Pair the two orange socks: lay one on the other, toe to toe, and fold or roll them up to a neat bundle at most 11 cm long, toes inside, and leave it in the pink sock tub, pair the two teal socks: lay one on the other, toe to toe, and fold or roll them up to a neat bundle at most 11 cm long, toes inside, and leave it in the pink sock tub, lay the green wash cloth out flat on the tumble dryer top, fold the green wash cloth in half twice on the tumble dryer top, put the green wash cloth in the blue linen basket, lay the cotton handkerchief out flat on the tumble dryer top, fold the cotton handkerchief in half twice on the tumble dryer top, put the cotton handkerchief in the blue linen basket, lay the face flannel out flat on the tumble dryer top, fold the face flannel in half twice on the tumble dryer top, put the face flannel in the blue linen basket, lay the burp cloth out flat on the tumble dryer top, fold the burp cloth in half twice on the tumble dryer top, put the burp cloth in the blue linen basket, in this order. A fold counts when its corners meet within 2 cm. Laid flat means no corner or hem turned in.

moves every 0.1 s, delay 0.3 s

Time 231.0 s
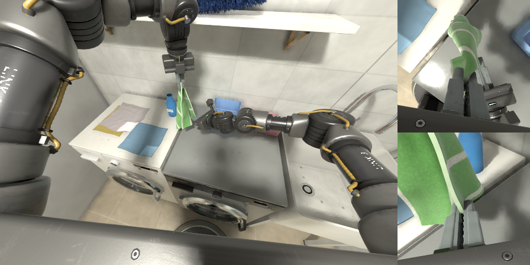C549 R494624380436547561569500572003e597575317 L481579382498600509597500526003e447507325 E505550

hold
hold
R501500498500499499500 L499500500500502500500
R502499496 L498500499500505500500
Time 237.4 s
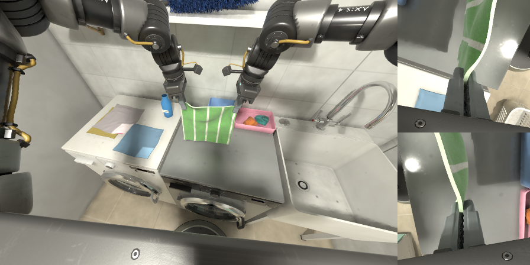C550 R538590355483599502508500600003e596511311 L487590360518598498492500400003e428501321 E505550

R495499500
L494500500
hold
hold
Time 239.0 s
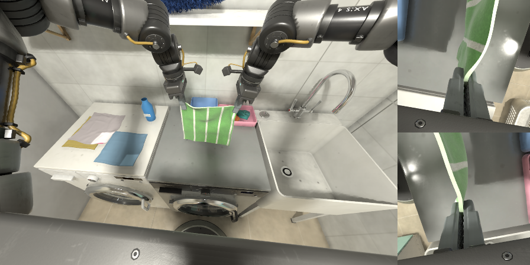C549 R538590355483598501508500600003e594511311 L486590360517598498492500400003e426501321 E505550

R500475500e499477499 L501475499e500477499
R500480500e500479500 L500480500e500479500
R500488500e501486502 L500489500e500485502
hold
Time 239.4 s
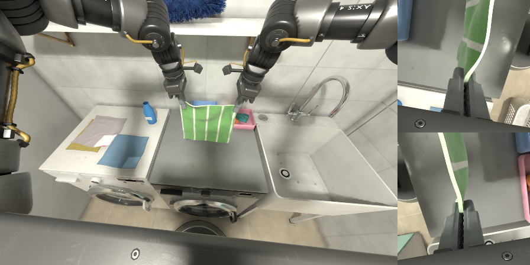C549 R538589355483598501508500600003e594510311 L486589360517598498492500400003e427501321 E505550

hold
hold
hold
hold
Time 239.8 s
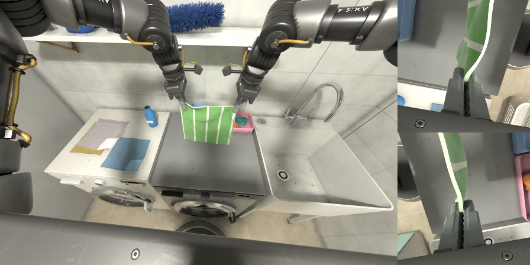C549 R538590355483599502508500600003e595511312 L486591360517598498492500400003e427501321 E505550

hold
hold
hold
R500500500
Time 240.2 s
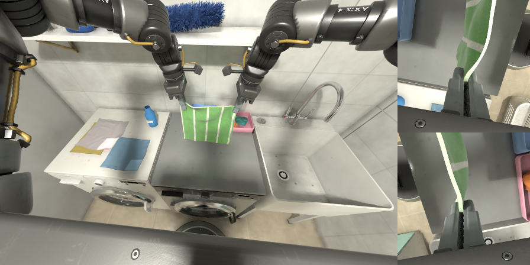C549 R538590355483598502508500600003e595511311 L486590360517598498492500400003e427501321 E505550

hold
hold
hold
hold
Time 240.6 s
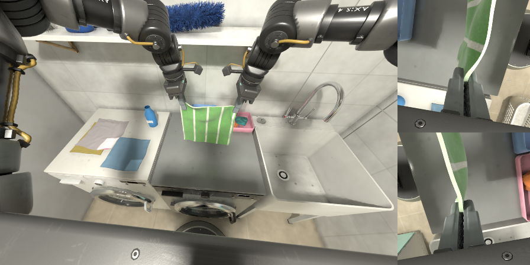C550 R538590355483598502508500600003e595511311 L486590359517598498492500400003e427501321 E505550

hold
hold
hold
hold
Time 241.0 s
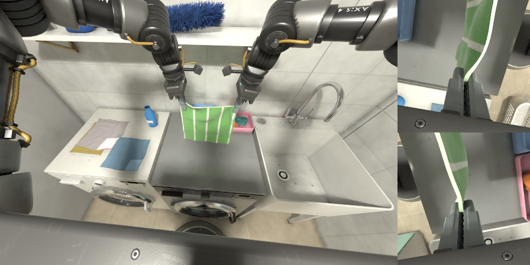C549 R538590355483598502508500600003e595511311 L486590360517598498492500400003e427501321 E505550

hold
hold
R500500500
R500502503 L500501503
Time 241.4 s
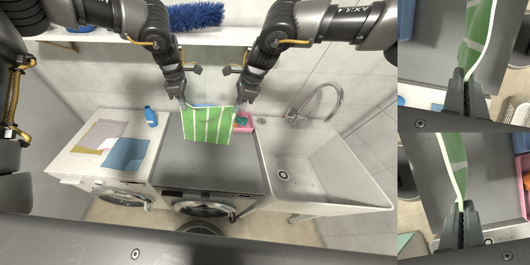C549 R538590355483598502508500600003e595511311 L486590360517598498492500400003e427501321 E505550

R501504508501500499500 L500503508501500501500
R502507514 L499507515502500501500
R503510520502500498500 L499510520502500502500
R504513524502500497500 L499512523503500502500
R504513525503500497500 L500513525503500502500e512517510
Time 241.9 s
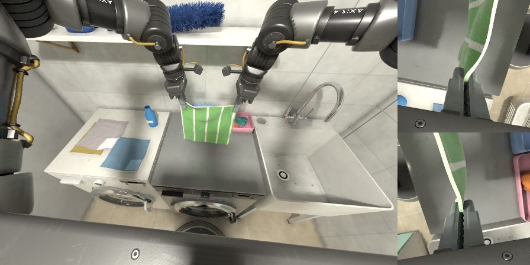C549 R538591357483599502508499600003e594512312 L486591362517599499492500400003e428502322 E505550

R504514524503500497500 L500515525503500502500e513519511
R503515523503500497500 L500515523503500503500e514519510
R503516523503500498500 L500516522504500503500e512519509
R502517522503500498500 L501517522504500502500
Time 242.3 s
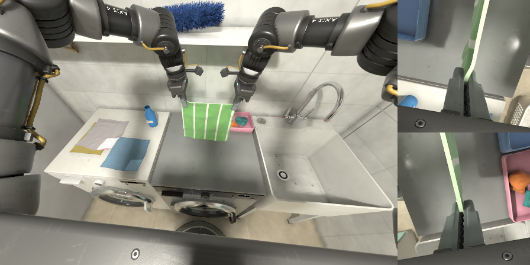C550 R539597367487599505508496600003e588515315 L486596372514599502492503400003e432507325 E505550

R502518522504500499500 L501518522504500501500
R502519520504500499500 L502518521504500500500
R502520518505501500500 L501520518505500499500e503522508
R501522514505501499500 L501523514505500499500e499523508
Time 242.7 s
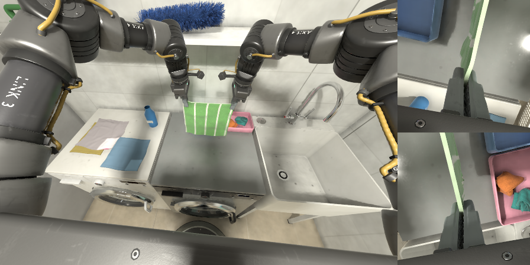C549 R540604377490599508507492599003e581520319 L486604381511599507491508401003e438515329 E505550

R501523505506500499500 L500525504506500500500e492518506
R500524495507500499500 L499523495507500500500
R500523488507500500500 L499522488507500499500
R499520484506500500500 L499520484506500499500
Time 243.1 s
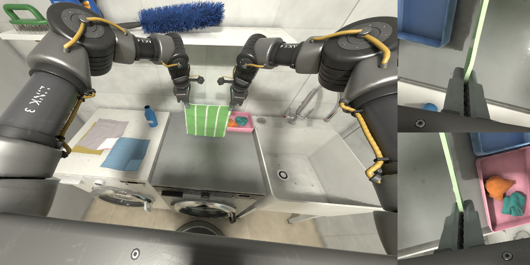C550 R541613383491599515508486599003e578527321 L487613388512599513491514401003e440524332 E505550

R498519483506500500500e516507498 L498520483506500499500
R498520483505500500500e514507498 L498520483506500499500
R498520482505499501500e515509498 L498520482505500498500
R498519481505499501500e514509498 L499519482504500498500
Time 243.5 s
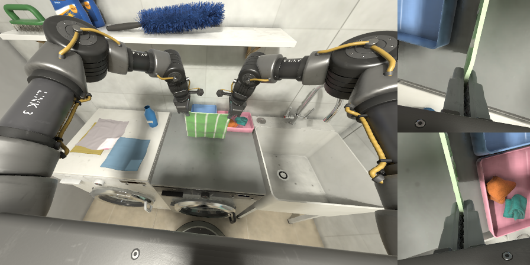C549 R541622379491597524508477597003e585531321 L486622383512597522492523403003e434528333 E505550

R499518480504500501500 L499518481504500499500
R499518480504500501500 L498519480504501499500
R499518481504500501500 L498518480504501499500
R498519480504499501500 L498518480504500499500e495509501
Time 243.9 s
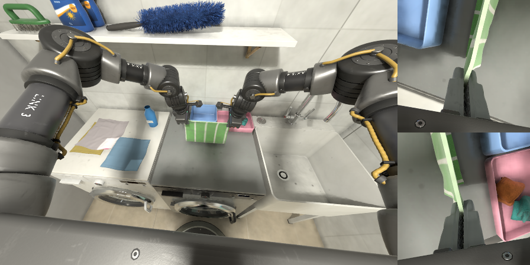C550 R540631371491595531507470595003e592535320 L486630376515595529492530405003e428532334 E505550

R498519481504499500500 L498518480504500499500
R499518481504500500500 L498519480504500498500e491517501
R499518480504500501500 L498519481504501498500e488524501
R498518481504499501500 L498518481504501499500e491525501
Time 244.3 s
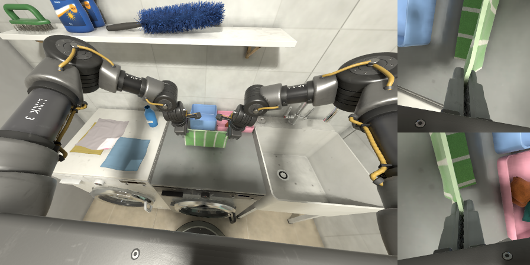C549 R539638363489593536507464593003e595540320 L485638367516592535492536407003e425537334 E505550

R498519481504499500500 L498519481504500499500e497520501
R499519481504500500500 L499519481503500499500
R499519480504500501500 L499519480503501499500
R499518481504500501500 L498518481504501499500
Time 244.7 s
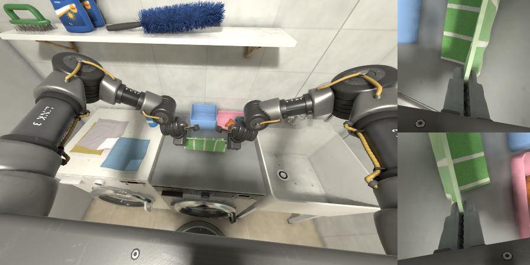C549 R539646355488590542507459591003e597546320 L484646359518590539492541409003e422545335 E505550

R499518480505499500500 L498519480505500499500e495528499
R498518480505499500500e506529496 L498518480505500499500e492533498
R498518479504499501500 L497518480504501498500e491530495
R499518479504500501500 L497517480504501498500
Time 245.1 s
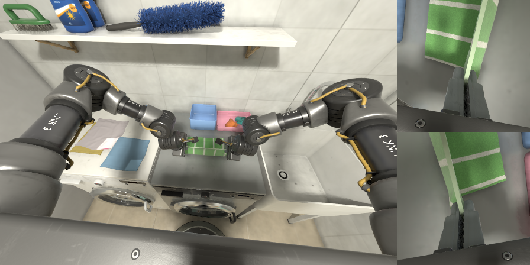C549 R538654347487587547508454588003e598554320 L484654351520587544493546412003e421553335 E505550

R499516480504499501500 L498516479504501498500
R498517479504499501500e509530490 L498517478504501499500e493530493
R498516479505499501500e515535485 L498516479505501498500e486534489
R498516478506499501500e515534484 L499516478505501498500e484534489
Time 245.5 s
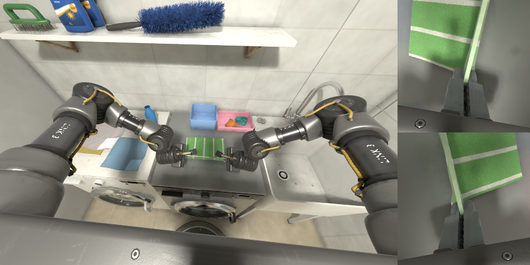C550 R537662338486584552507448585003e600565318 L483661343523584549493552415003e418565333 E505550

R499514478e513529485 L498515479e485530487
R499513480503500501500e511525486 L498513480502500499500e487525488
R498510485e506516490 L498509484502500499500e492517492
R499506490501500500500 L499505490
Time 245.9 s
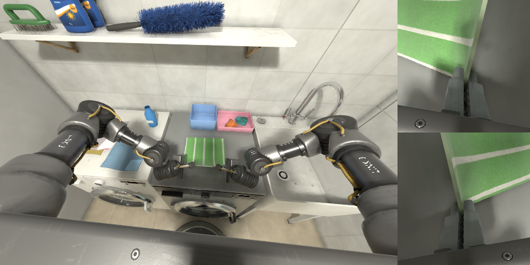C549 R536669329484580557506443582003e604578313 L482668334525581554493557418003e414578330 E505550

R500502495 L499502496
hold
hold
hold
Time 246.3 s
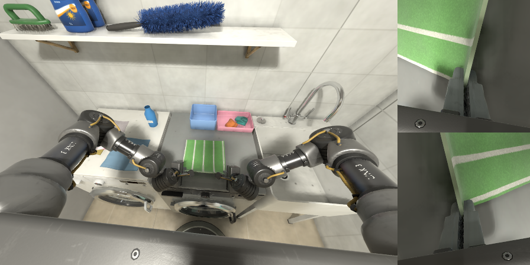C549 R536672324484579559507441581003e606586310 L482672328525579555493559419003e411585326 E505550

R500499500500500500515 L500499500500500500514
R500498499499500500510 L500499499499500500509
R500498497497500500500 L500499497497500500500
R500498496495500500505 L500498496495500501517
R499497495494500501500 L500497495494500501500e498506497
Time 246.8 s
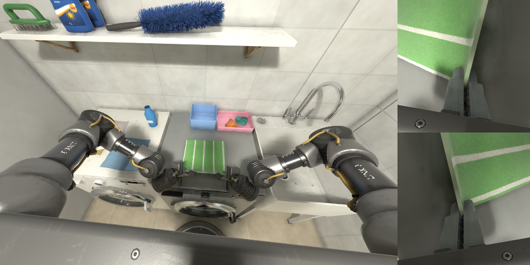C549 R536672323484579559507441581007e606586309 L482672328526579555493559419003e411585326 E505550

R499497495494500501516 L500497494494500501517e500504499
R499498493492500501500e497498502 L499499492492500501500e503498502
R499499491490500500509 L499499491490500501509
R500499491489500500500 L499498492489500501500
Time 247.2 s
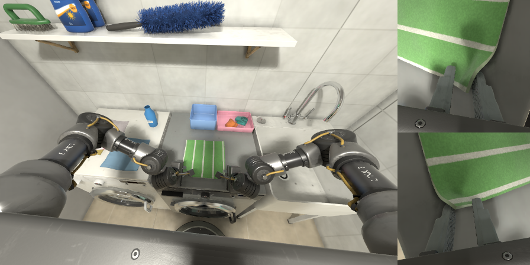C549 R536671322483583554507447584023e607587308 L482671326525583550493553416023e409587325 E505550

R500497492489500501500 L500496492489500501500
R500490494488500502500 L499490494489500500500
R500483495489500502500 L500483496489500500500
R500480500490499502500 L500480501489500500500
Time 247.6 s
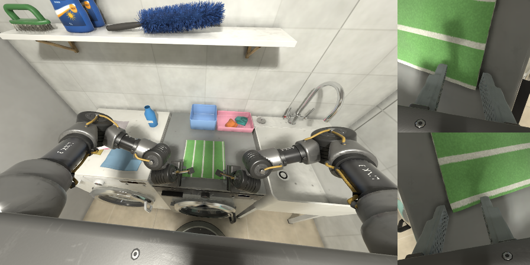C549 R536670318482589543507458590042e606586310 L481670323524589539492542409043e411585326 E505550

R500482505491499502500 L501482505490500500500
R501486512492500501500 L501486511492500500500
R501489517494500501500 L501490516494501500500
R502491519495500501500 L501491519496500500500
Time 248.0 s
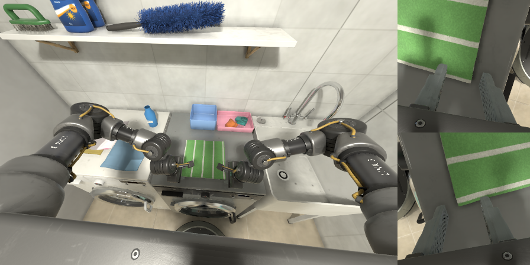C549 R536665317480594528508473596042e607578312 L481664321524594524492527404043e410577329 E505550

R502492520496500501500e502486502 L501492520496500500500
R502492520497500501500 L502492520496500500500
R501493519497500501500 L502493520497500500500e500490502
R501493519497500501500 L502493519497500500500e501488503
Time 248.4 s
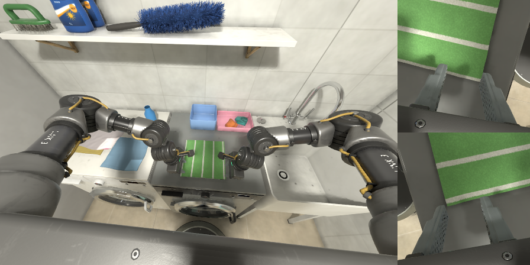C549 R536659323478596519508482598042e609571313 L482659327524596515492518402043e408571330 E505550

R501494518497499500500 L502494518497500499500
R502496513498500500500 L501496513
R501497509499500500500 L501497509499500500500
R500498504 L500498504
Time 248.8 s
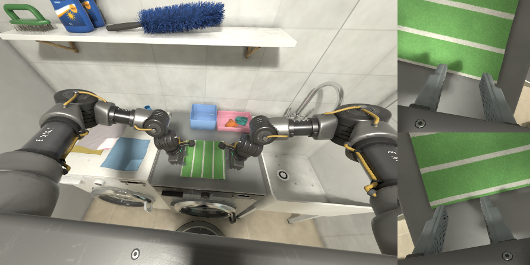C549 R537656331477596514508487599042e609567314 L482656336524596510492513401043e408567331 E505550

hold
hold
hold
R500501504 L500500503
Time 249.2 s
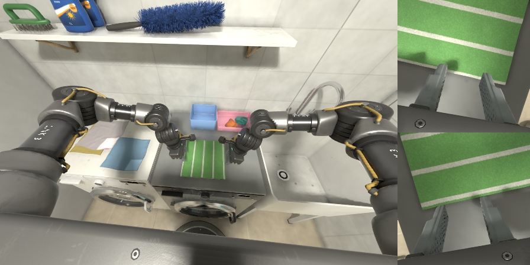C549 R537655335477597512508490599042e609565314 L483655340525597508492510401043e409565331 E505550

R500502508499500500500 L501501508499500500500
R500503515498500500500 L501503515
R500503522498500500500 L501504521498500501500
R500504526498500500500 L500505525498500501500
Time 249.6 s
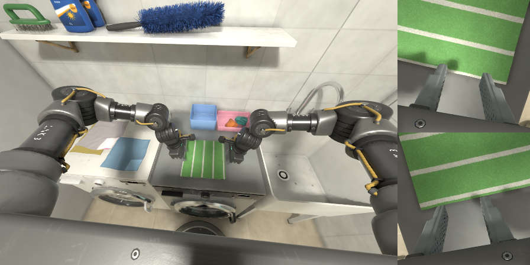C549 R537655337477597512508489599042e609565314 L483655341525597508492510401043e409565331 E505550

R500505527498500500500 L500505526498500501500
R500505527498500499500 L500505526498500501500
R499505527497500499500 L501504526497500501503
R499505526497500499500 L501505525497500501500
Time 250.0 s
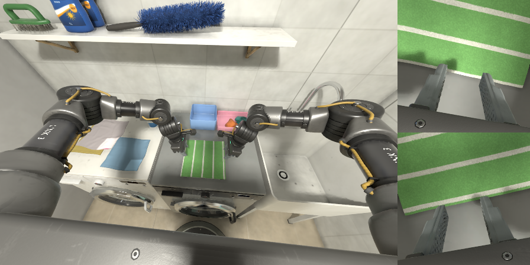C549 R537657346477597509508493599042e605566316 L483657350524597505492507401043e411565332 E505550

R500506527497500500500 L500506525498500501500
R500507527497500499500 L501507525498500501497
R500508526497501499500 L501508525497500501500
R500510525497501499500 L501510525496500501500
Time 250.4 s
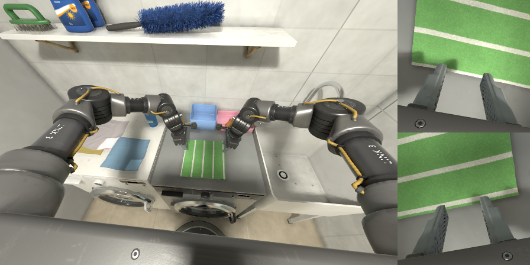C549 R537659357478597504508497600042e597566319 L483659361523597501492503400046e418566333 E505550

R501512523496500499500 L501512523496500502500
R501516521496500500500 L502516521497500502500
R501519519497500500500 L502519519497499501500
R502522513 L501522513
